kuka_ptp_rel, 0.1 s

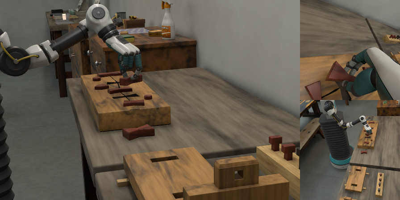R joints 25 8 89 -23 -91 50, 526 -367 126, 1 0 -100, 55 -84 1, 17, tips 15 29 125, 24 61 126, 6 61 125, -10 43 56, -22 42 51. Torso joints 375. Base. Camera -143 -1829 443, 44 87 -24, 89 -46 -5

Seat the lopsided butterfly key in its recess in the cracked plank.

PTP_REL {A1 0.94, A2 -0.67, A3 -1.82, A4 -2.53, A5 -2.11, A6 4.58}
GRIP(1.7)
